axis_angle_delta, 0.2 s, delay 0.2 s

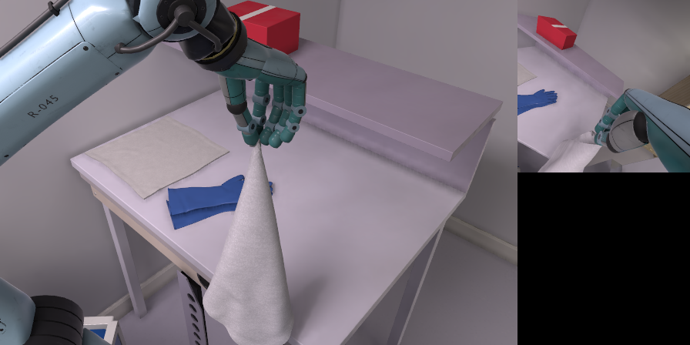R 474 136 463, 4 4 -100, 71 70 5, 0, tips 18 48 149, 25 63 150, 4 59 150, -15 57 145, -33 60 130. Camera 457 -380 788, 3 79 -61, 100 -4 0

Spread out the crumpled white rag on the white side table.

position: 0.0 0.0 0.0; thumb: 0.1 1.8 -0.6; index: -0.1 -1.0 -0.3; middle: 0.1 -0.6 -0.3; ring: 0.0 0.0 0.0; little: 0.0 0.1 0.0
